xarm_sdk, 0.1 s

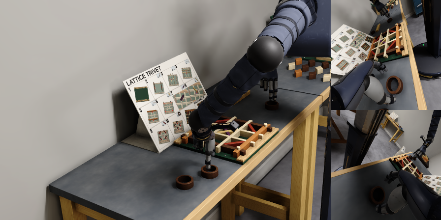R 176 -235 65, 0 2 -100, -14 99 2, 73, tips 15 3 124, 23 91 125, 6 90 125, -10 40 66, -21 39 59. L 324 379 61, 0 -2 -100, -14 99 -2, 73, tips 15 -3 124, 24 -91 125, 6 -91 125, -10 -40 66, -22 -39 60. Base. Camera -2 1783 866, 29 -87 -39, -95 -29 -6
right.set_servo_cartesian([175.7, -234.9, 65.3, 178.7, 0.2, -171.9])
right.set_gripper_position(645)
right.move_thumb(15.1, 2.6, 124.4)
right.move_index(23.4, 90.6, 125.0)
right.move_middle(6.1, 90.3, 124.9)
right.move_ring(-10.0, 40.1, 65.8)
right.move_little(-21.2, 38.8, 59.2)
left.set_servo_cartesian([324.4, 379.2, 61.2, -179.1, 0.1, -171.9])
left.set_gripper_position(644)
left.move_thumb(15.1, -2.8, 124.3)
left.move_index(24.0, -90.6, 125.5)
left.move_middle(5.9, -90.6, 125.5)
left.move_ring(-9.6, -39.8, 66.4)
left.move_little(-21.6, -38.7, 59.6)
base.move(0.0, 0.0, 0.0)

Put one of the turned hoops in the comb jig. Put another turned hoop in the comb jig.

right.set_servo_cartesian([175.7, -234.9, 54.2, 178.8, 0.1, -171.8])
right.set_gripper_position(643)
right.move_thumb(15.2, 2.7, 124.4)
right.move_index(23.4, 90.8, 125.0)
right.move_middle(6.1, 90.4, 125.0)
right.move_ring(-10.1, 40.2, 65.6)
right.move_little(-20.8, 38.9, 59.1)
left.set_servo_cartesian([324.5, 379.3, 53.1, -179.1, 0.2, -171.9])
left.set_gripper_position(642)
left.move_thumb(15.2, -3.0, 124.4)
left.move_index(24.0, -90.8, 125.5)
left.move_middle(5.9, -90.8, 125.5)
left.move_ring(-9.6, -39.8, 66.6)
left.move_little(-21.5, -38.6, 59.6)
base.move(0.1, -0.1, 0.0)
